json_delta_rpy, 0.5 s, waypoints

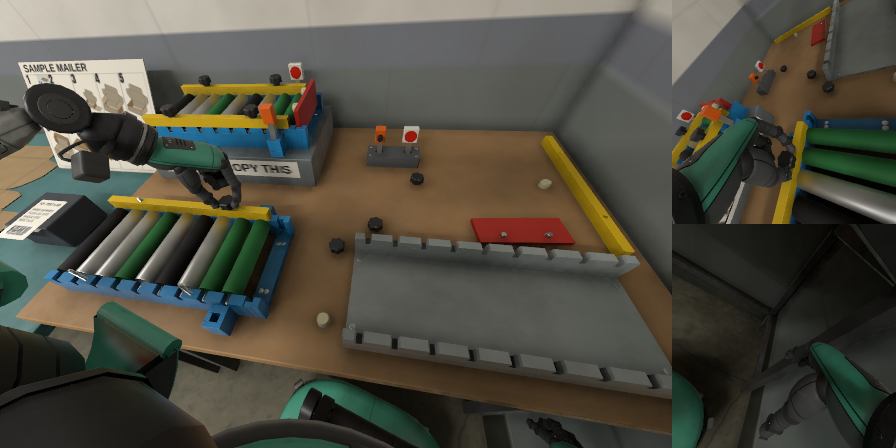R 224 -289 603, 0 0 -100, 100 0 0, 96, tips 15 -12 123, 21 106 124, 4 106 125, -13 107 122, -28 104 102. L 344 370 943, 0 0 -100, -81 59 0, 7, tips 6 -31 126, 29 -61 125, 7 -44 70, -10 -41 63, -21 -40 57. Base. Head 24 42. Camera 147 33 1248, 56 30 -77, 40 -91 -7

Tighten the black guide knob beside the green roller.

{"right": {"position": {"x": 0.8, "y": 0.3, "z": -0.1}, "rotation": {"roll": 0.0, "pitch": 0.1, "yaw": 0.0}, "thumb": {"thumb_x": -0.1, "thumb_y": 0.1, "thumb_z": 0.0}, "index": {"index_x": 0.0, "index_y": -0.1, "index_z": 0.0}, "middle": {"middle_x": -0.1, "middle_y": -0.1, "middle_z": 0.0}, "ring": {"ring_x": -0.1, "ring_y": -0.1, "ring_z": 0.0}}, "left": {"position": {"x": 3.2, "y": 1.6, "z": -0.8}, "rotation": {"roll": 0.0, "pitch": -0.1, "yaw": -0.1}, "grip": 0.19, "thumb": {"thumb_x": 5.2, "thumb_y": 7.5, "thumb_z": -1.7}, "index": {"index_x": -10.7, "index_y": -11.3, "index_z": 0.0}, "middle": {"middle_x": -0.1, "middle_y": -0.1, "middle_z": -0.6}, "ring": {"ring_x": 0.0, "ring_y": 0.0, "ring_z": -0.4}, "little": {"little_x": -0.2, "little_y": 0.0, "little_z": -0.3}}, "base": {"forward": 0.1, "left": 0.1, "turn_left": 0.0}, "head": {"pan": -0.1, "tilt": -0.1}}
